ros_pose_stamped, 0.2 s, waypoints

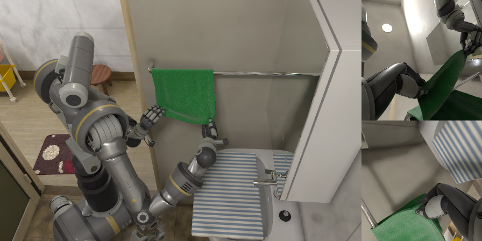R 476 -339 1132, 56 75 35, 46 7 -89, 0, tips 12 34 105, 18 42 105, 4 43 106, -10 38 103, -23 40 92. L 365 -155 1132, 92 -1 40, 34 55 -76, 0, tips 12 -33 105, 18 -42 105, 4 -42 106, -10 -39 103, -23 -40 92. Camera -150 -969 2064, 42 55 -72, 76 -64 -5
right_pose: {position: {x: 0.4761, y: -0.3394, z: 1.1322}, orientation: {x: -0.565, y: 0.087, z: -0.382, w: 0.726}}
right_gripper: {position: 0.0000}
right_thumb: {thumb_x: 0.0115, thumb_y: 0.0341, thumb_z: 0.1045}
right_index: {index_x: 0.0179, index_y: 0.0417, index_z: 0.1054}
right_middle: {middle_x: 0.0044, middle_y: 0.0427, middle_z: 0.1057}
right_ring: {ring_x: -0.0105, ring_y: 0.0385, ring_z: 0.1026}
right_little: {little_x: -0.0232, little_y: 0.0397, little_z: 0.0920}
left_pose: {position: {x: 0.3650, y: -0.1554, z: 1.1320}, orientation: {x: -0.256, y: 0.486, z: -0.400, w: 0.734}}
left_gripper: {position: 0.0000}
left_thumb: {thumb_x: 0.0119, thumb_y: -0.0332, thumb_z: 0.1049}
left_index: {index_x: 0.0181, index_y: -0.0420, index_z: 0.1055}
left_middle: {middle_x: 0.0037, middle_y: -0.0416, middle_z: 0.1060}
left_ring: {ring_x: -0.0105, ring_y: -0.0385, ring_z: 0.1026}
left_little: {little_x: -0.0232, little_y: -0.0401, little_z: 0.0918}

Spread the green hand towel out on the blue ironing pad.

right_pose: {position: {x: 0.4103, y: -0.4059, z: 1.1763}, orientation: {x: -0.591, y: 0.157, z: -0.420, w: 0.671}}
right_thumb: {thumb_x: 0.0190, thumb_y: 0.0743, thumb_z: 0.0772}
right_index: {index_x: 0.0149, index_y: 0.0175, index_z: 0.0916}
right_middle: {middle_x: 0.0041, middle_y: 0.0300, middle_z: 0.0983}
right_ring: {ring_x: -0.0104, ring_y: 0.0383, ring_z: 0.1026}
right_little: {little_x: -0.0226, little_y: 0.0397, little_z: 0.0918}
left_pose: {position: {x: 0.3392, y: -0.2025, z: 1.1766}, orientation: {x: -0.244, y: 0.526, z: -0.495, w: 0.648}}
left_thumb: {thumb_x: 0.0192, thumb_y: -0.0739, thumb_z: 0.0774}
left_index: {index_x: 0.0147, index_y: -0.0176, index_z: 0.0913}
left_middle: {middle_x: 0.0047, middle_y: -0.0276, middle_z: 0.0980}
left_ring: {ring_x: -0.0104, ring_y: -0.0391, ring_z: 0.1025}
left_little: {little_x: -0.0232, little_y: -0.0406, little_z: 0.0917}
